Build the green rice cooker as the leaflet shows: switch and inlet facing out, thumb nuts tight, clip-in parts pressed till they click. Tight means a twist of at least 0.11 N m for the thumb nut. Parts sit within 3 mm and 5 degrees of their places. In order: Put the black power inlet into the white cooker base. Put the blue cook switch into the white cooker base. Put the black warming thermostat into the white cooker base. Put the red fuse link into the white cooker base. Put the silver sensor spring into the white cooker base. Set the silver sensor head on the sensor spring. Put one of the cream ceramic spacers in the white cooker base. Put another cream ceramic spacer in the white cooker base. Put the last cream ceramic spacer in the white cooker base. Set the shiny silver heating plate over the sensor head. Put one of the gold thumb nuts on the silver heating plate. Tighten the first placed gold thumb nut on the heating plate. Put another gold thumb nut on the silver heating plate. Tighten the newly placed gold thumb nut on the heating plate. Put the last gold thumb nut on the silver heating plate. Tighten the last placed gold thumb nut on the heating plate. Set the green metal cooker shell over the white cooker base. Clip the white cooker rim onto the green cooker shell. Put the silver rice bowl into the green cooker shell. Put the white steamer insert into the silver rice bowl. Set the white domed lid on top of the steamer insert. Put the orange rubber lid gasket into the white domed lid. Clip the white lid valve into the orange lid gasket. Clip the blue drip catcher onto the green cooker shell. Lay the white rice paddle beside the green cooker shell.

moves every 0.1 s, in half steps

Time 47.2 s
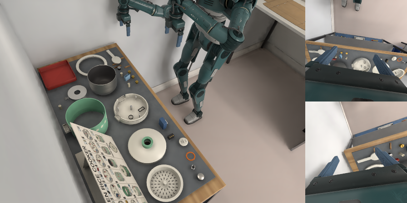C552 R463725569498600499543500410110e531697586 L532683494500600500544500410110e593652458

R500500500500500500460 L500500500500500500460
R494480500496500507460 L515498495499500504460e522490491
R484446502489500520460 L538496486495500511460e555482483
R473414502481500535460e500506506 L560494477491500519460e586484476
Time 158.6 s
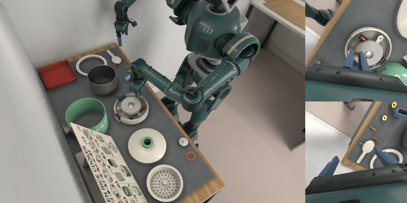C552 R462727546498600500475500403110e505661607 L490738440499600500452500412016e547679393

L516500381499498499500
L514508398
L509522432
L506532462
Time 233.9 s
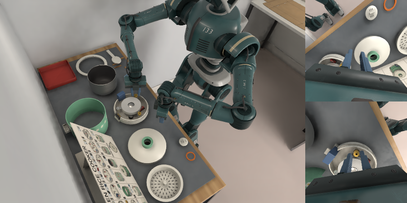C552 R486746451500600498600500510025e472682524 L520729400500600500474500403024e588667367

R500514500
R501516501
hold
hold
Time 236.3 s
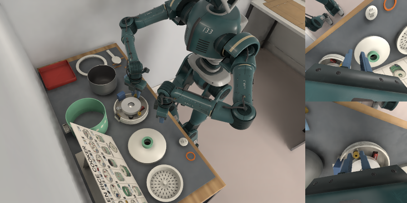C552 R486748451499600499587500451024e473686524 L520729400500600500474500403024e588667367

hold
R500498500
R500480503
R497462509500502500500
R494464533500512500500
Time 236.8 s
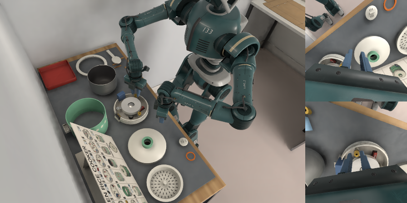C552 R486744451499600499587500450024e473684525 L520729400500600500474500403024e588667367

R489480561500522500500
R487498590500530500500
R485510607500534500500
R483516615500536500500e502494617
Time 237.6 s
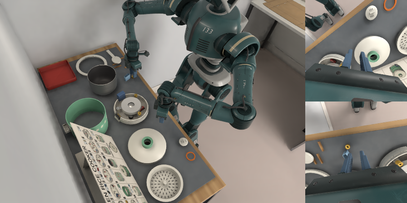C552 R480747491498600499556500417024e475682565 L520729400500600500474500403024e588667367

R493538543500514500500
R498528520
R499512507
hold
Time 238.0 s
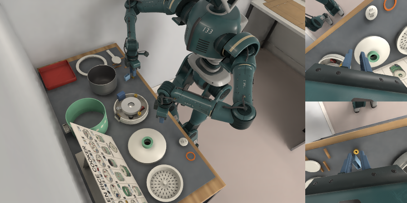C552 R479752497498600499550500414024e477683571 L520729400500600500474500403024e588667367

hold
R499510499501500501508
R499520499
R500530500
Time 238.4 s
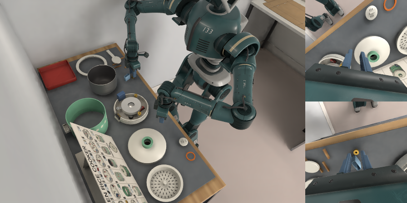C552 R479754496498600500550501414032e477684570 L520729400500600500474500403024e588667367

R500532500
R500522500
hold
hold
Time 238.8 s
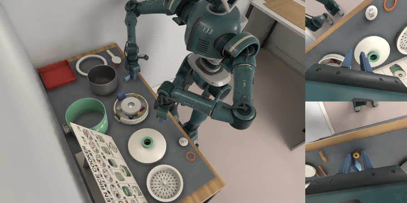C552 R479759497498600500551501414032e477686569 L520729400500600500474500403024e588667367

hold
R500500500500500500468
hold
hold
hold
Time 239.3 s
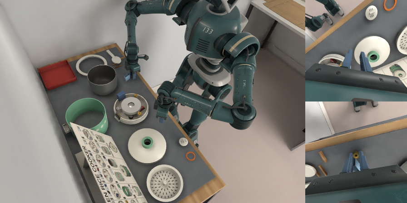C552 R479759497498600500550501414017e477686570 L520729400500600500474500403024e588667367

hold
hold
R500488500
R501468501
R498446493
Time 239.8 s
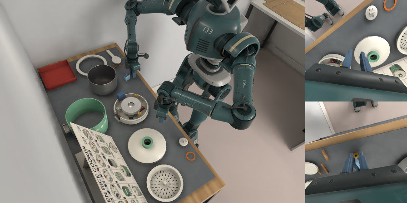C552 R479755497498600500551501414017e477685570 L520729400500600500474500403024e588667367

R497430480e485472489
R488430451e476476456
R479446412
R472462383
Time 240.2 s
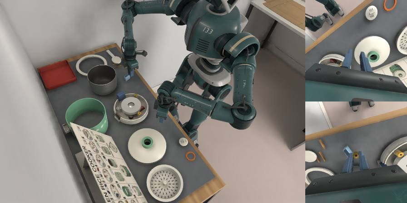C552 R476742483498600500551501414017e473681561 L520729400500600500474500403024e588667367

R470468374500498500500
R470472371
R470478371
R469486369
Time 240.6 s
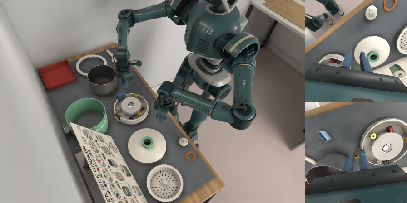C552 R470737457498600500551501414017e470681535 L520729400500600500474500403024e588667367

R467494371497498500500
R469506381e530486380
R474518396
R479528423
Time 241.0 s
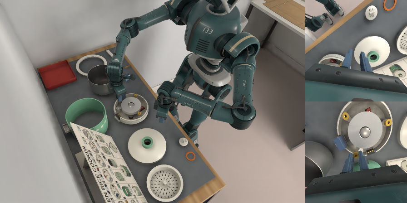C552 R464738433499600500552500415017e476678509 L520729400500600500474500403024e588667367

R487538458
R492536485
R496522496
hold
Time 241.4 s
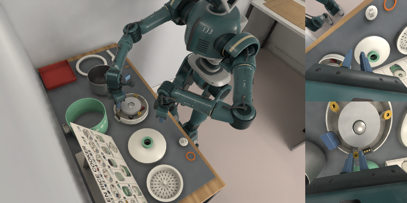C552 R463744429498600499552500415017e480681502 L520729400500600500474500403024e588667367

hold
hold
R500504503
R500508503
R501514501
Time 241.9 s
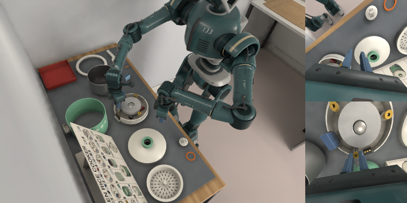C552 R463744430498600499552500415017e480681503 L520729400500600500474500403024e588667367

R500516500
R500512500
hold
hold
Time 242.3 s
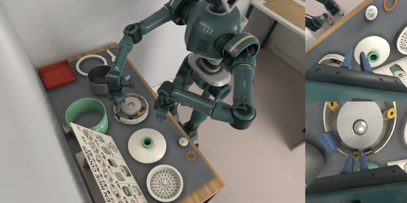C552 R463747430498600499552500415017e481682503 L520729400500600500474500403024e588667367

R500500500
hold
R500504500
R501508499
R500510500
R500508500500506500500
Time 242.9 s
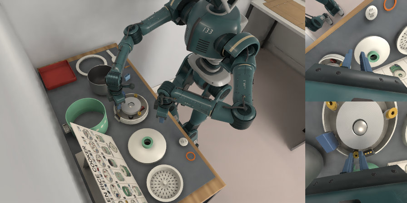C552 R463748430498600499552500415017e481683502 L520729400500600500474500403024e588667367

R500506500500540500500
R500506500500574500500
R500506500500594500500
R500506500500592500500e501504499
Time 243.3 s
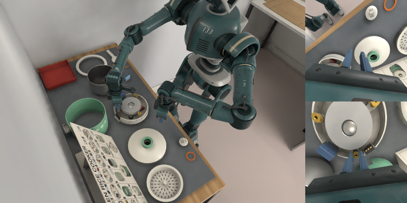C552 R463748430498600500511500401017e481684502 L520729400500600500474500403024e588667367

R500504500500560500500
R500502500
hold
hold
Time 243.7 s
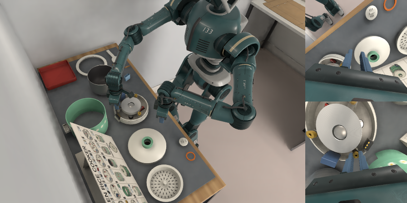C552 R463748430498600501485500401017e481684502 L520729400500600500474500403024e588667367

R500502500500500500515
R500502500500500500507
hold
hold
R501492499
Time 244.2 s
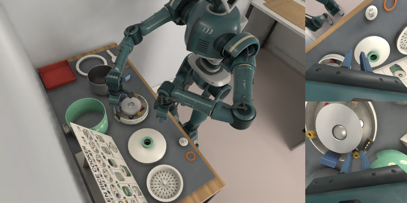C552 R463748430498600501485500401024e481684502 L520729400500600500474500403024e588667367

R501482499
R500480500
hold
hold
